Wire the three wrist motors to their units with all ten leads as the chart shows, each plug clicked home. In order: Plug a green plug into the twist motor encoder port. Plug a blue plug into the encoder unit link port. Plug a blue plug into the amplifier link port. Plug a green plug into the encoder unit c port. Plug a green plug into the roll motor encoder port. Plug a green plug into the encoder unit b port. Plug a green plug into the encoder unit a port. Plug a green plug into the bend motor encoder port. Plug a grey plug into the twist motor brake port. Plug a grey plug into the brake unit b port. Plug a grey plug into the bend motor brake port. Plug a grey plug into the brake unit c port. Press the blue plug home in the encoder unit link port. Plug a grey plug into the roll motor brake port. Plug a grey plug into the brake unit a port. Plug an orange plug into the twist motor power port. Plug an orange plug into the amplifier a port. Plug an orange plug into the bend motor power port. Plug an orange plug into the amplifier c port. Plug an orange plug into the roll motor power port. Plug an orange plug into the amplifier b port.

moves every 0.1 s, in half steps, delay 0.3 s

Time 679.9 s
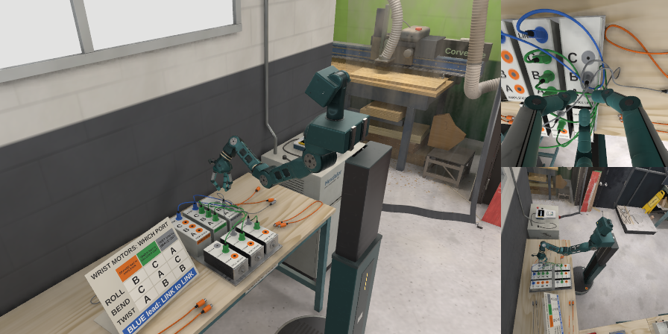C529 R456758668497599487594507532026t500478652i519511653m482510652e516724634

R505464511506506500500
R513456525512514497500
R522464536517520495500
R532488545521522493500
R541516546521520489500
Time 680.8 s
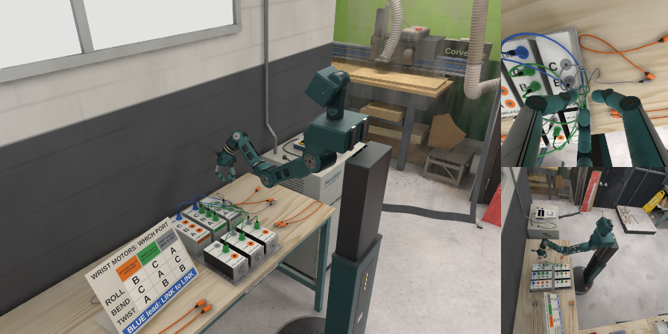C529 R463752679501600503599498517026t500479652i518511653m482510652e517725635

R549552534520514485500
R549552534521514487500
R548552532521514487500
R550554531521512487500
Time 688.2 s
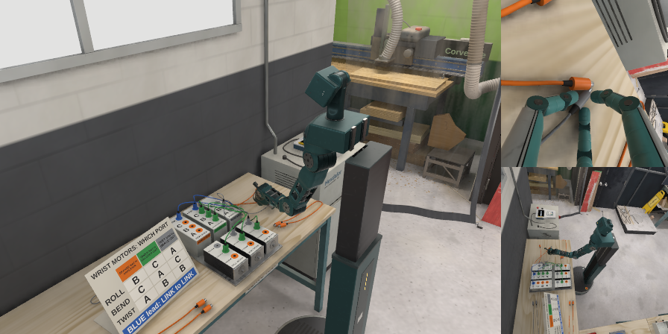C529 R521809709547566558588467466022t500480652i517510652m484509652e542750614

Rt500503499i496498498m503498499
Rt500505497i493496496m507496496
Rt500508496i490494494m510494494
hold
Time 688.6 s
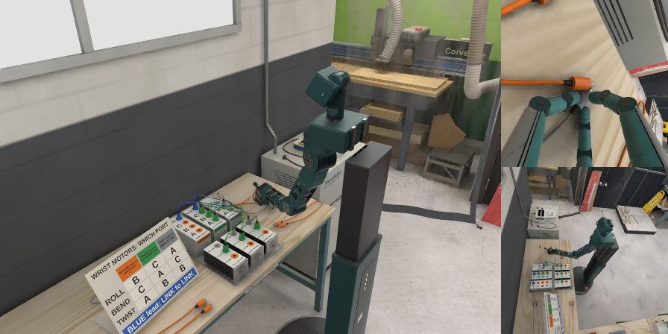C529 R521810709547567558588467466016t500483652i514508652m486508652e542750615

hold
Ri498499499
hold
hold
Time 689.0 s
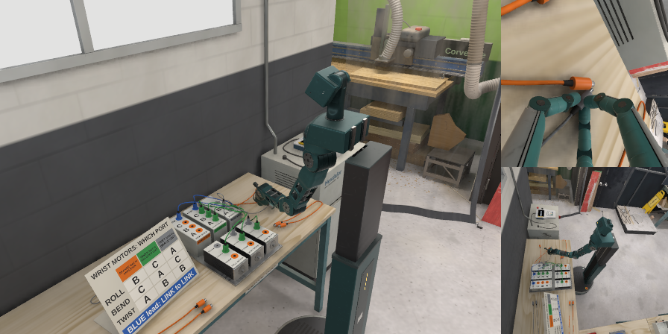C529 R521810709547567558588468466009t500484651i506504648m487507651e542750615

R500498500
R500492500
R501486502t500506497i500499500m507495496
R501484502t500505498i502501501m505496497
R500486500
R499488498t500502499i505502502m502498499
R497492499i503502502m502498499
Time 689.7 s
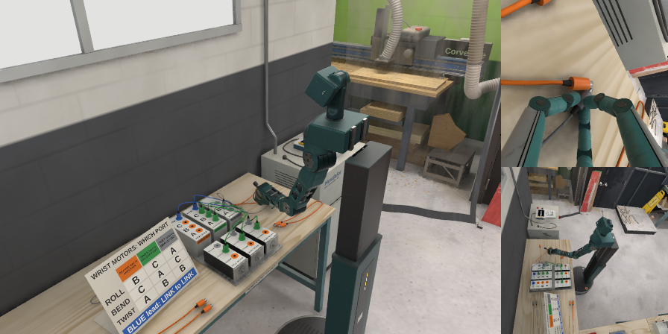C529 R521808709547567557588467466008t500484651i506503647m487507651e542750614

R498496501m503498499
hold
hold
R500492500t500504499i499500500m504497498
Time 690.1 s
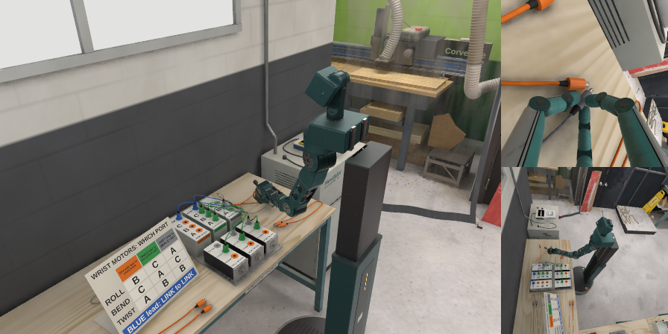C529 R521806709547567557588467466012t500483652i509505649m486508651e542750614

R502484499m505496498
R502480499i498499500m505496498
R498482501t500505498i498499499m505496498
R487484501497502503500m505496497
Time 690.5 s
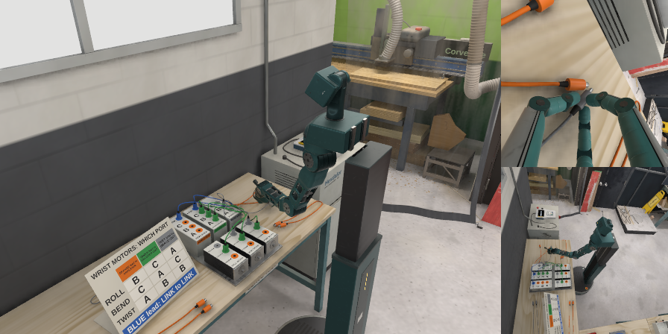C529 R521805709547567557588467466012t500483652i510506650m486508652e542750614

R477484501495502509500m505496497
R463482500491504515500
R454480499488506518500
R450476499487506521500
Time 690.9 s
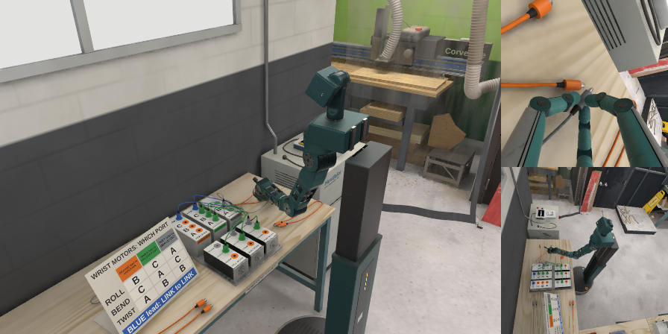C529 R520802709547568557588468466011t500484652i508505649m487508652e542750614

R451476497487504521500
R451476497487504521500
R451476497487504521500
R453474496485504521500
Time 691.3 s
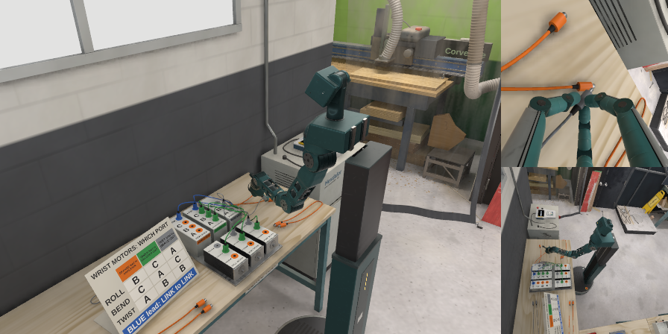C529 R511798709540577550590476465010t500484652i508505649m487508652e539748618

R453474496484504520500
R453474496484504520500
R452474494485504521500
R454474493485504521500
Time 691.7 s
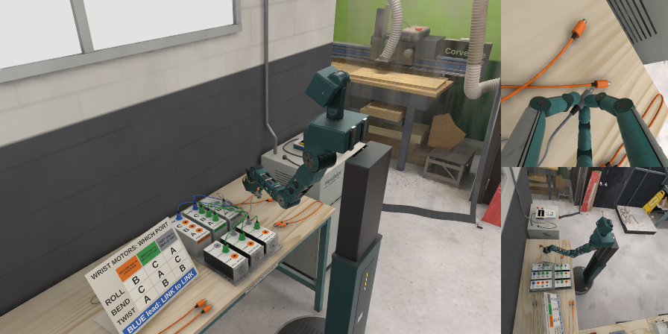C529 R500793708528587540592486464010t500484652i508505649m487508652e535744622

R454474493487504521500
R452472494487504521500
R451472492484502520500
R453472491484502520500
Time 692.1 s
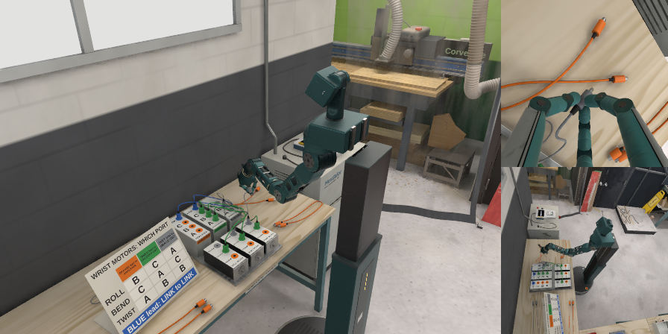C529 R490788706516594529592496462010t500484652i508505649m487508652e532740627

R455470491485502521500
R456470488485502521500
R457468490485502521500
R456470488483502522500
